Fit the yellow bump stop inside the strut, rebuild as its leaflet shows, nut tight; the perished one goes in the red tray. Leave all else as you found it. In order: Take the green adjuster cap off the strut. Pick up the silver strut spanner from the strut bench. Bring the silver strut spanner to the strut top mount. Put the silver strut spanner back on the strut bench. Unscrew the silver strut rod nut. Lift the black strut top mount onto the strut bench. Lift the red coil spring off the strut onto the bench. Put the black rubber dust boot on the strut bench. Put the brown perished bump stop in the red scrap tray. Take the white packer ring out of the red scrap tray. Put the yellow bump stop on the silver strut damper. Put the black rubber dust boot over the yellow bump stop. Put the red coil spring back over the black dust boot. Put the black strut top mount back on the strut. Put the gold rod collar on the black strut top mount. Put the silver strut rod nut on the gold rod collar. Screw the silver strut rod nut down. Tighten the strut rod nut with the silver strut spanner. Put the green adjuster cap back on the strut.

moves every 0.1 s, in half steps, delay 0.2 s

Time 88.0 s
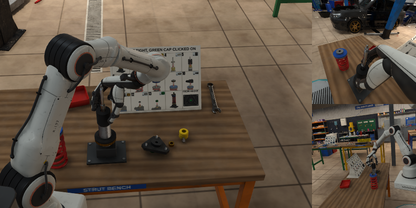C539 R452736530465589470435500576070t522521676i534612678m509613678r486557594l469555585e445629457

Rt500506500i500495500m500495500
Ri500495500
Rt500504500i500495500m500495500
Rt500503500i500495500m500495500
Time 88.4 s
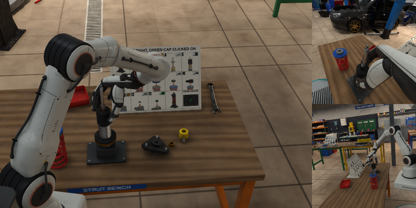C539 R452736530466589470435500576063t522524676i534609678m509609678r486557594l469555585e444629456

Rt500503500i500495500m500495500
Rt500503500i500495500m500495500
Rt499503500i500495500m500495500
Rt499504500i500495500m500495500
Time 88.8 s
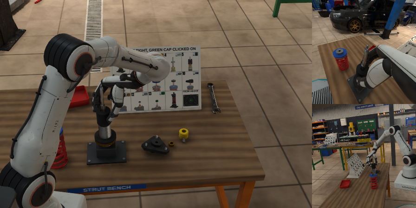C539 R452736530466589470435500576053t522528676i534602678m509603678r486557594l469555585e444629456

Rt500502500i500499500m500499500
Rt501508499i499497499m500497499r500500497l501500497
Rt501515497i499494498m500494497r500500496l501501496
Rt501517497i499492498m500492497r500500496
Rt501517496i499491498m500491497r500500496l501501496
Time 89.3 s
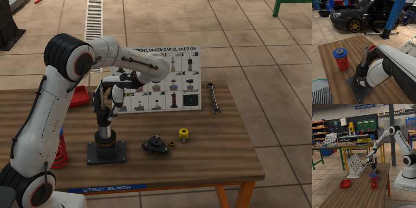C539 R452736530466589470435500576048t522530677i534600678m509601678r486557592l470556583e444629456

Rt501517497r500500496
Rr500500496l501501497
Rr500501496l500501497
hold
